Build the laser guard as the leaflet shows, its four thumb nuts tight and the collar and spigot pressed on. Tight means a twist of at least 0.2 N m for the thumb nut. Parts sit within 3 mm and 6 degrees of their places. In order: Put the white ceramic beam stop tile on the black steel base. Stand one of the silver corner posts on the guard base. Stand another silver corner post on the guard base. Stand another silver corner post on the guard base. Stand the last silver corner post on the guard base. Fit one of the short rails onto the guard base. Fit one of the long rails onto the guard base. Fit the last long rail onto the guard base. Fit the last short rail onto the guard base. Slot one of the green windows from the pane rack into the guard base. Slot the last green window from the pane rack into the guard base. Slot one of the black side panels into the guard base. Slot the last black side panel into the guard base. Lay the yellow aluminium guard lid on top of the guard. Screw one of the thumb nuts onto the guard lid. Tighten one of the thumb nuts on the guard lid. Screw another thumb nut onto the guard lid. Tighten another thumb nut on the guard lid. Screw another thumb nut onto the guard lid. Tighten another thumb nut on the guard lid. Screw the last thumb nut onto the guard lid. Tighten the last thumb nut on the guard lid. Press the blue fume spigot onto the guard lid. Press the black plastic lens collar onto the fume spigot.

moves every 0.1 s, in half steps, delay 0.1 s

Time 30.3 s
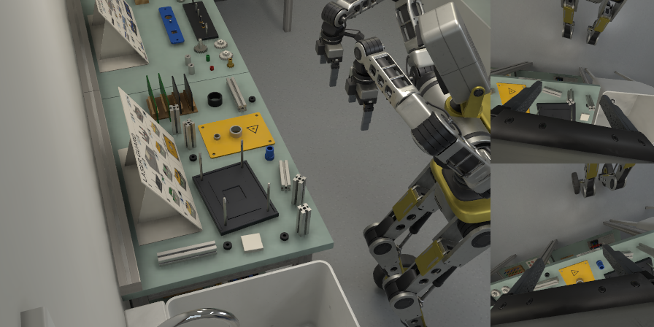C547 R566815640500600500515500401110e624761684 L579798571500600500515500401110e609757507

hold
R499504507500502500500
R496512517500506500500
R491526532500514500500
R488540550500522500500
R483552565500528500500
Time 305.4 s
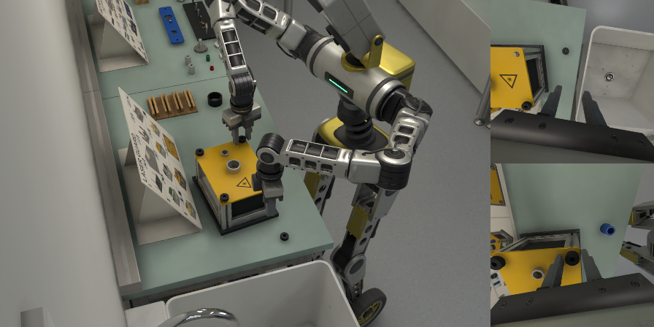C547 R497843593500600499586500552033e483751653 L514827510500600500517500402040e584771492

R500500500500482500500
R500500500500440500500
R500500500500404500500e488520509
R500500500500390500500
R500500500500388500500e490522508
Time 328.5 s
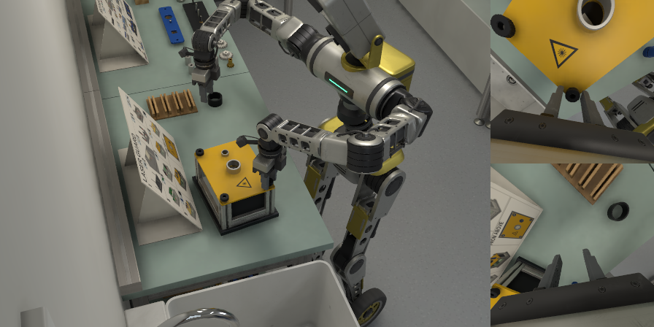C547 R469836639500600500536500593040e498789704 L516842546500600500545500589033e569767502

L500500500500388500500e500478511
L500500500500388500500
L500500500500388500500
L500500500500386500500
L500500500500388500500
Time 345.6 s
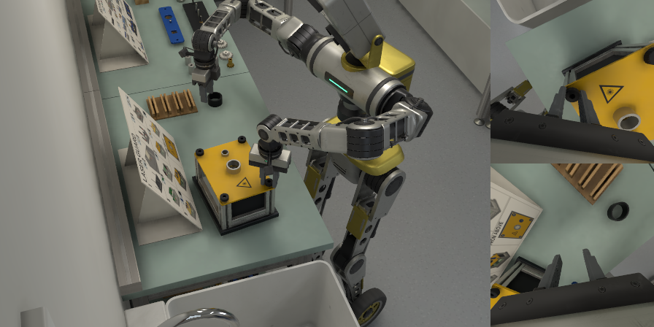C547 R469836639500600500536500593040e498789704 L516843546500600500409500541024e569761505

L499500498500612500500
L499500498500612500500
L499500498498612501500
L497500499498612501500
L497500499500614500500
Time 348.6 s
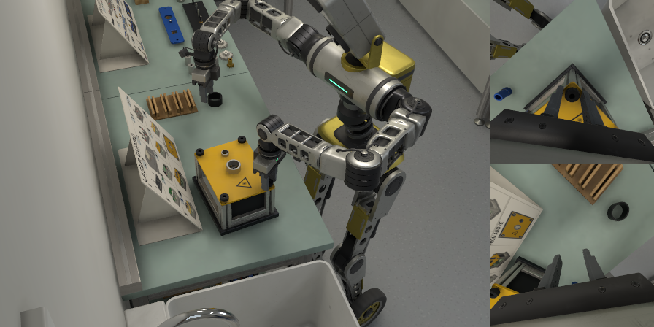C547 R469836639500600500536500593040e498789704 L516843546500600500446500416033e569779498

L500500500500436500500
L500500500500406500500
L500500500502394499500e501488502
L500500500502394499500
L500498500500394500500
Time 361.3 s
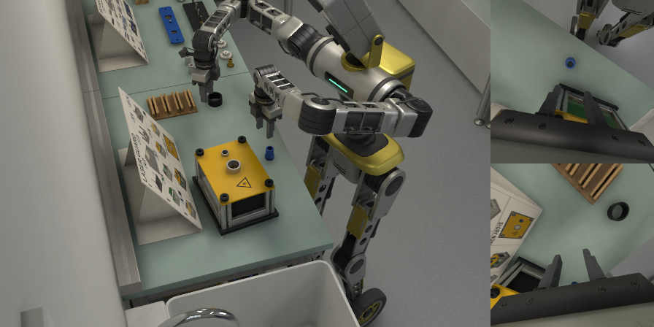C547 R469836639500600500536500593040e498789704 L516842601500600500558500419043e544769537

L516566524503464501500
L510566513501468502500
L507554506500478500500
L503538501500488500500e494536500
L500520500
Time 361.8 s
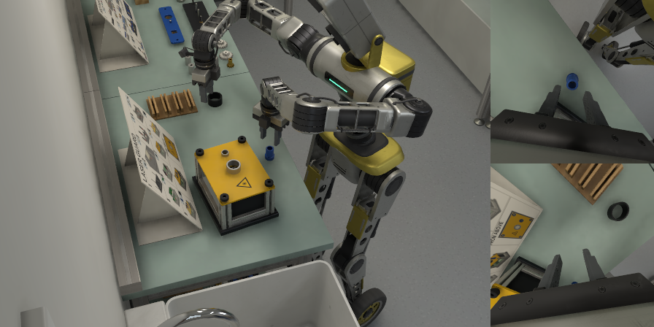C547 R469836639500600500536500593040e498789704 L520858607500600500580500440043e541775544

hold
hold
hold
L500510500e499516496
L500524500500502500500e497530497
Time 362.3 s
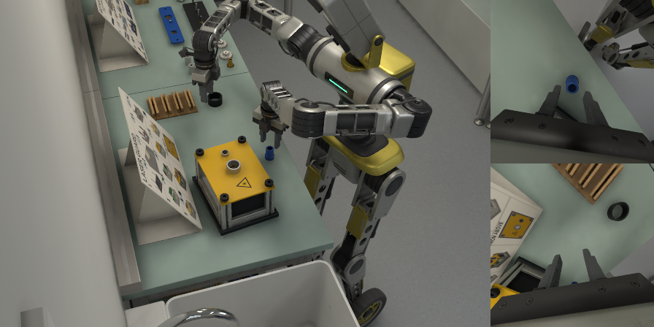C547 R469836639500600500536500593040e498789704 L520861607500600500581500441043e540779544

L500538500e497542497
L500546500e498552494
L500540500e499546496
L500526500e501532497
L500512500
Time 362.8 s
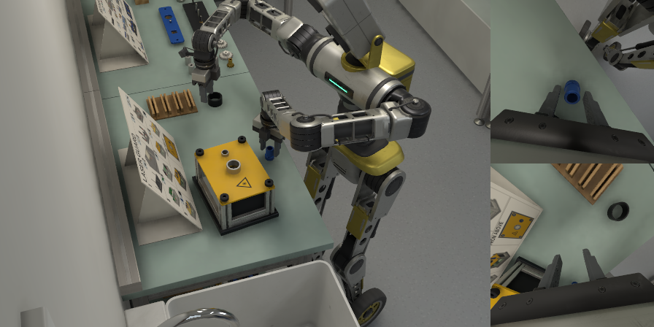C547 R469836639500600500536500593040e498789704 L520871607500600500580500440043e540791543

hold
hold
L500500500500500500460
L500500500500500500460
L500500500500500500462
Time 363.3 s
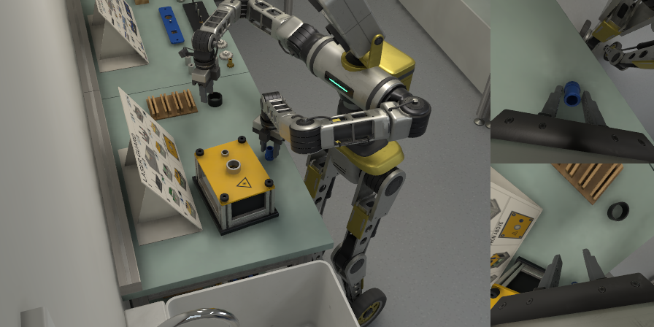C547 R469836639500600500536500593040e498789704 L520871607500600500580500440026e540792543

hold
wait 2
L500484500
L500462500
L499432496500496500500
L499408492502492499500
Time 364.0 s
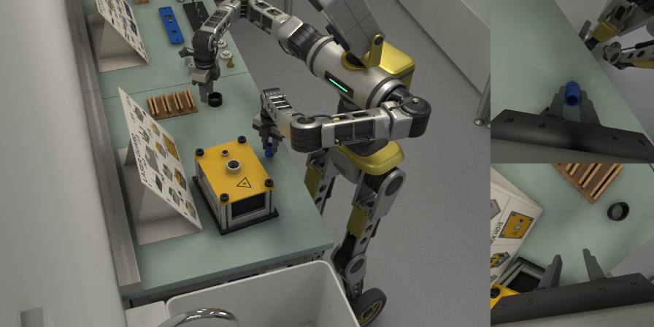C547 R469836639500600500536500593040e498789704 L520866607500600500580500441026e540789542

L498394484499490498500
L494394470499490498500
L486406449500490500500
L478420429500490500500
L464438415499490498500
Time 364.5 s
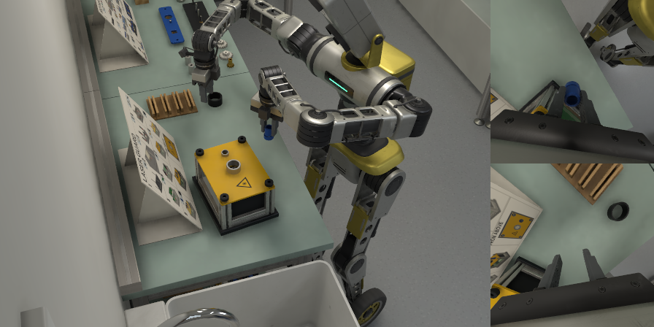C547 R469836639500600500536500593040e498789704 L518840599499600500585501448026e543776533

L449452415499490498500
L428460428500490500500
L413462444500490500500
L402466464498490501500
L400474482498492501500
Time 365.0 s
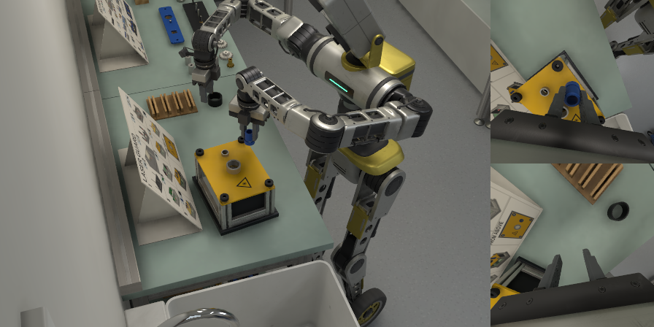C547 R469836639500600500536500593040e498789704 L500827580501600501590500456026e548772525

L418500494499492503500
L442526500499494503500
L468540502
L488540503501498502500
L498524501
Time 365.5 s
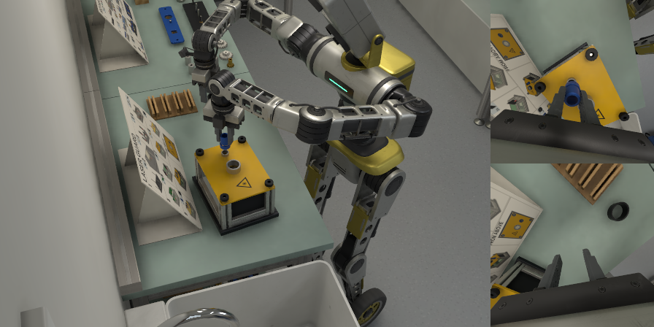C547 R469836639500600500536500593040e498789704 L484830578500600500592500461026e543775536

L500508500
hold
hold
L500500500
L500502500
L500510500497500499500
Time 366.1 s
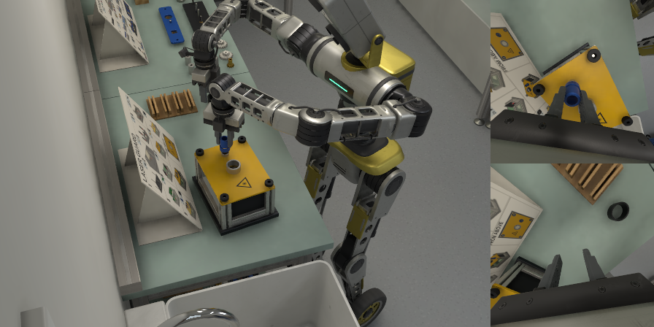C547 R469836639500600500536500593040e498789704 L484833579500600501592500461026e542777536

L500518500
L500520500
L500522500
L500522500
L500522500
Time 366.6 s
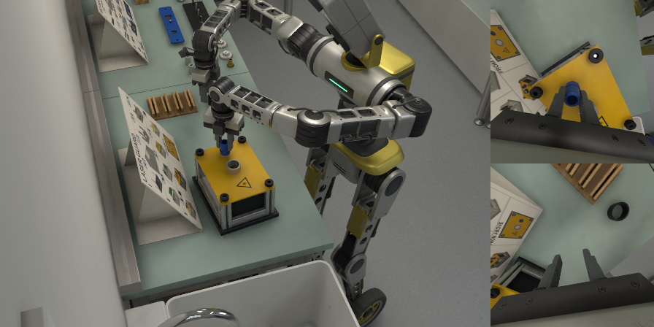C547 R469836639500600500536500593040e498789704 L484837579500600499592499461026e542779536

L500520500
L500524500
hold
hold
L500514500
L500506500
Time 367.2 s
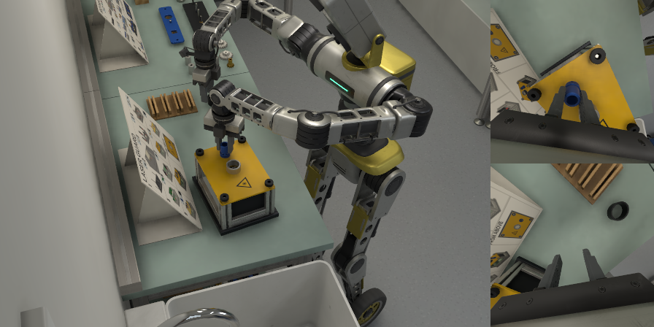C547 R469836639500600500536500593040e498789704 L484839578500600500592500462026e542780536

L500498500
L500494500
hold
L500492500
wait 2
R501506514500502500503 L500496500
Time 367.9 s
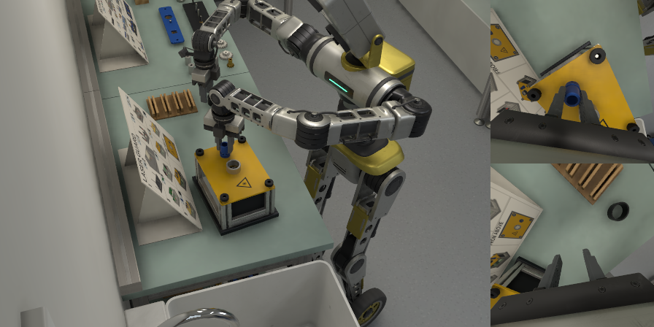C547 R469836639500600500536500593040e498789704 L484839578500600500592500462026e542780536

R504514533500504500509 L500498500499498498516
R507524560500510500500
R507534583500514500508e569608526 L501498502
R511542597500516500500e585582530 L501486502
R511542603502516499507e594550536 L503466501
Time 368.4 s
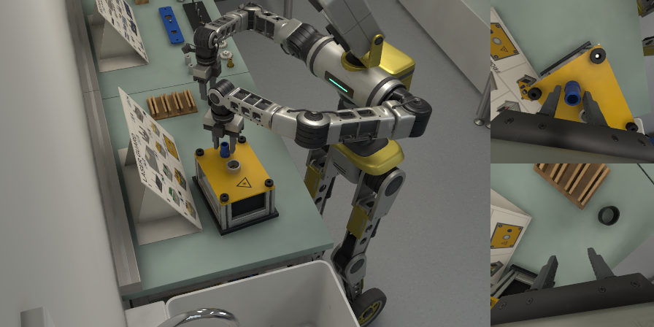C547 R470841650500600499542501591057e508807708 L484838578501600499593499462042e542780536

R512542605502516499500e592540526 L506442498500496500500
R510548600503516501507e586538515 L513428495500488500500
R508560579503516501500e572532508 L539440484500480500500
R506570553502514499500e553522504 L566462476500474500500
R502562527502510499500 L589486464500468500500
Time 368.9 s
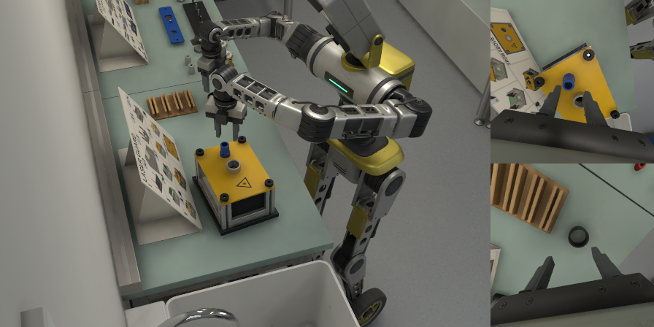C547 R473854676500600499555501583071e531819714 L488824577500600499595500470042e544772533

R500544511 L600502460502464499500
R499522503501502502500 L606510458502462499500e561484415
L608512459499462498500e565482425
L611512460499462498500e568486432
L608512459501464497500
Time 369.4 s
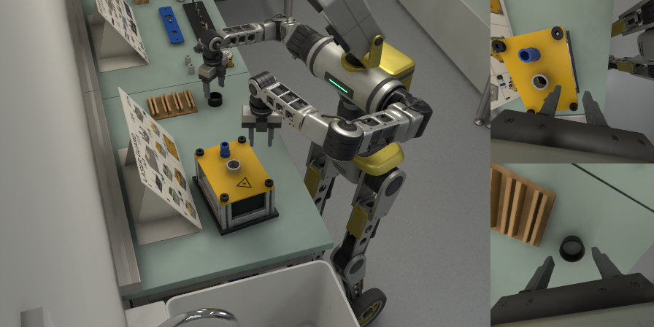C547 R473864679500600499559500581071e535821714 L514823567500600500600500502042e559767511

L605512460501464497500
L597512463501466497500
R500500500 L576510474499474498500
L549506483499484498500
L523504493499492498500
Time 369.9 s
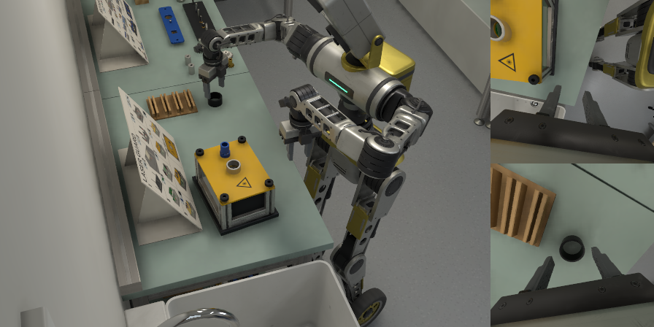C547 R473864679500600499559500581071e535821714 L539826557500600500595500531042e577766497

L507502497
hold
hold
R500510500
R500524500
